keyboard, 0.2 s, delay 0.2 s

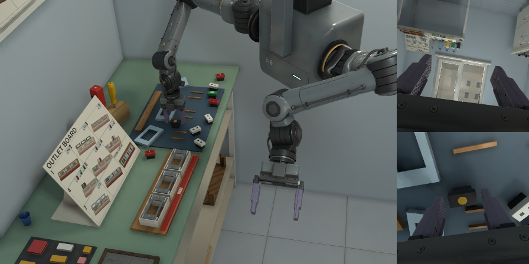R -192 1356 1807, 0 100 0, 97 0 -23, 57. L 122 983 909, -22 50 -84, 97 0 -25, 94. Base. Camera 1403, -4 62 78, 100 7 0

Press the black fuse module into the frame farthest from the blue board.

R> f1
